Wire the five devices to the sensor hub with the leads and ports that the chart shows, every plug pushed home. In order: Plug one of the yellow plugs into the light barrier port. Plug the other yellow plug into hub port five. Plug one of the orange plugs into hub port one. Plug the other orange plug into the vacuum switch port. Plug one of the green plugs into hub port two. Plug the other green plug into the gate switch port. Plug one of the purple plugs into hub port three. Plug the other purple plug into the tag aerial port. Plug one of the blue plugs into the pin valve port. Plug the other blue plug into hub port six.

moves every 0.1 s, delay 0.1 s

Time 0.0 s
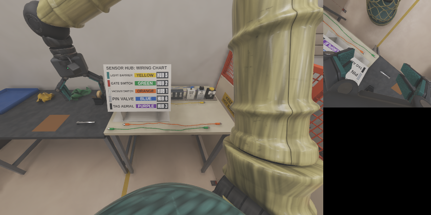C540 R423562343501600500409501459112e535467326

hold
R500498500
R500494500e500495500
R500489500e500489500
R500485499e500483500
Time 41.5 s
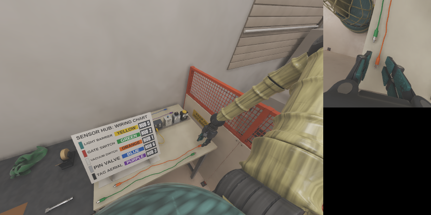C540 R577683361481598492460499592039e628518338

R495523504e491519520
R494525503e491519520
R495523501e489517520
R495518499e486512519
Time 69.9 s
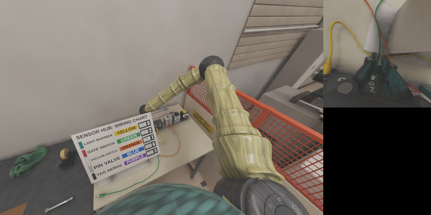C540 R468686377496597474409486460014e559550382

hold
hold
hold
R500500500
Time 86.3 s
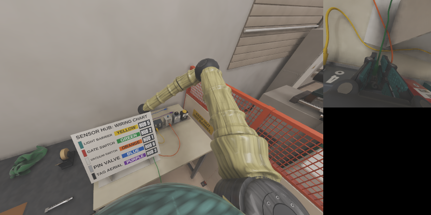C540 R464688382496596474410486460014e556553383

hold
hold
hold
hold
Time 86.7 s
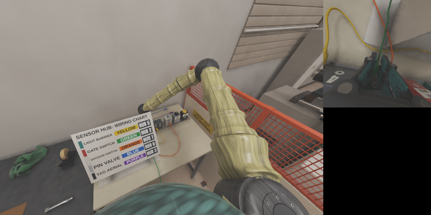C540 R464688382496596474410486460014e556553383

hold
hold
hold
hold
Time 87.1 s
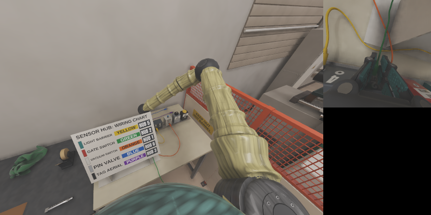C540 R464688382496596474410486460014e556553383

hold
hold
hold
hold
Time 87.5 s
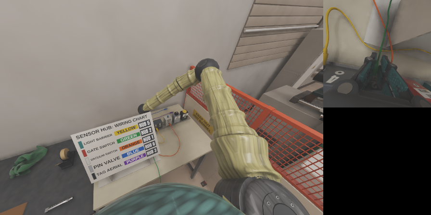C540 R464688382496596474410486460014e556553383

hold
hold
hold
hold
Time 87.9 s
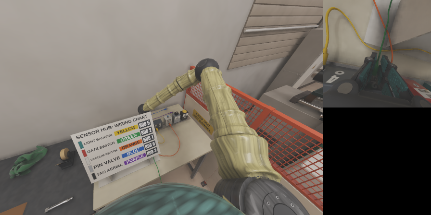C540 R464688382496596474410486460014e556553383

hold
hold
hold
hold
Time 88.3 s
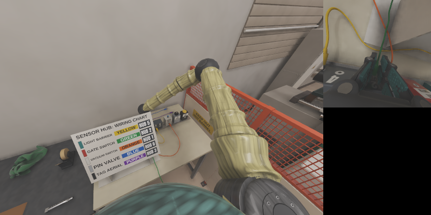C540 R464688382496596474410486460014e556553383

hold
hold
hold
hold
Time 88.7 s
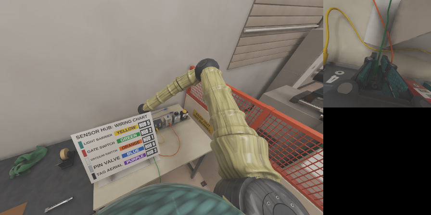C540 R464688382496596474410486460014e556553383

hold
hold
hold
hold
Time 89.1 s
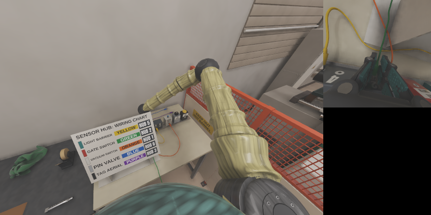C540 R464688382496596474410486460014e556553383

hold
hold
hold
hold
